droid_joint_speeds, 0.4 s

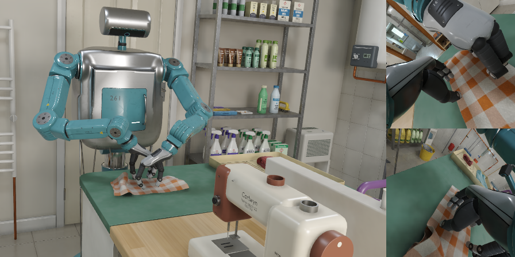R joints 47 21 -58 93 68 -69 -38, 412 -3 891, 0 0 -100, -2 100 0, 42, tips 15 18 125, 21 75 125, 4 75 125. L joints 60 12 -62 63 80 -65 -52, 510 -3 890, 0 0 -100, -2 100 0, 42, tips 15 -19 124, 21 -75 125, 4 -76 125. Torso joints 366. Base. Camera 1838 -492 1417, -88 43 -21, 42 90 7

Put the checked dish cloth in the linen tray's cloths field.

[-0.05, 0.01, -0.01, -0.03, -0.01, 0.05, -0.05, 0.56, 0.000, 0.000, 0.000, 0.000, 0.000, 0.000, 0.000, 0.000, 0.000, -0.05, 0.03, 0.00, 0.02, 0.00, 0.02, -0.02, 0.56, 0.000, 0.000, 0.000, 0.000, 0.000, 0.000, 0.000, 0.000, 0.000, 0.000, 0.000, 0.000, 0.000]
